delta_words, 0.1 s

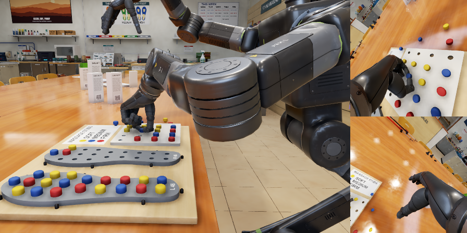R -180 -93 901, 0 100 0, -100 0 6, 96, tips 15 -12 123, 21 106 124, 4 106 125, -13 107 122, -28 104 102. L -97 212 712, 0 100 0, 74 0 -68, 5, tips 17 -32 107, 18 -60 109, 6 -44 74, -10 -40 66, -21 -39 59. Camera 230, 0 22 97, 100 -1 0

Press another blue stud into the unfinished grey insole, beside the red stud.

R right 0 tipaway 0 L right 0 close 5t501496496i501504495m500500497r500500497l500500498
